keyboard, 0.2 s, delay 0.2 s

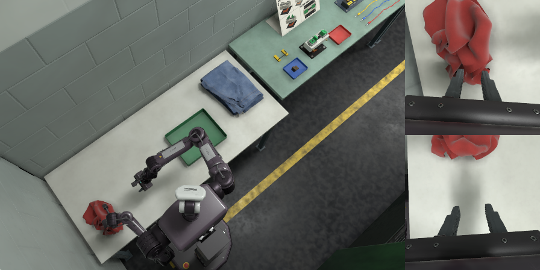R -368 2012 445, -46 87 -17, -62 -18 76, 44. L -521 2083 253, -25 96 9, 87 18 46, 30. Base. Camera 2206, 1 93 36, 100 -1 0

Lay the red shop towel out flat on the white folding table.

L> d2 f4 s1 k3 e5 j4
